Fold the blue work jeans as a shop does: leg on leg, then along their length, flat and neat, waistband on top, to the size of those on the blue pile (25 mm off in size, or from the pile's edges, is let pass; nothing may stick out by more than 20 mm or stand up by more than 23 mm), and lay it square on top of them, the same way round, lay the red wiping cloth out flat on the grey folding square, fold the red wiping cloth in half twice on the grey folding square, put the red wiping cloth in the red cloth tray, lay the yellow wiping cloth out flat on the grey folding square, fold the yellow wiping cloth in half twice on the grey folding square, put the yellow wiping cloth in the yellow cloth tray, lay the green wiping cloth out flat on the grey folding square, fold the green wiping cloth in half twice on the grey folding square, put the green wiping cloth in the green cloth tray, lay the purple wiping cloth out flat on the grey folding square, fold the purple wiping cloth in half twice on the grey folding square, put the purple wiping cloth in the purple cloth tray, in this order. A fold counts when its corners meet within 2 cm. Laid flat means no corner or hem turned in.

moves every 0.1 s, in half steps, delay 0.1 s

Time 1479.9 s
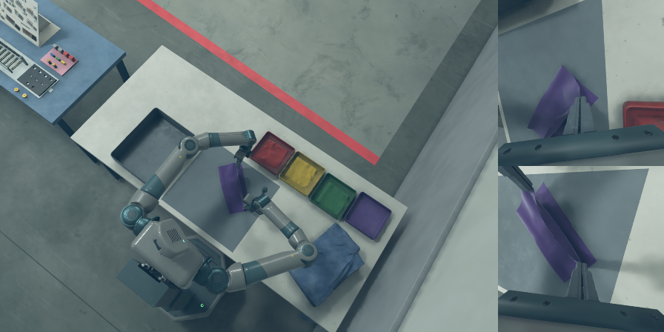C570 R518999383471595515578532447001e585952306 L506999445479594475551533580002e441949436

hold
hold
R494492497 L493492499499502499500
R490486496503498500500 L489488501
R483476495506496497500 L482478499496506496500
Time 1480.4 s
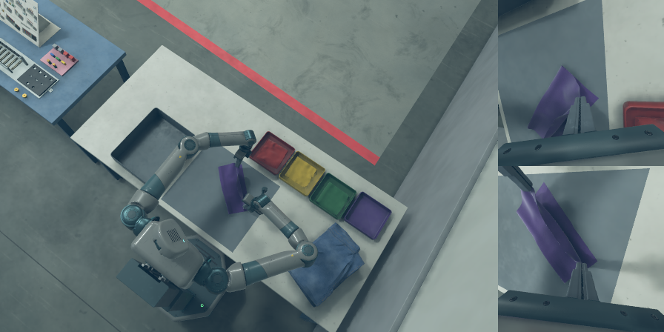C570 R517999383471595515578532447001e585952306 L506999445479594474551533579002e441949437

R478470494508492497500 L476470497494510495500
R471462493510490495500 L469460496493514493500
R467456492511488497500 L464456497491516492500e461478522
R464456492511486497500e499478504 L463456499490516491500
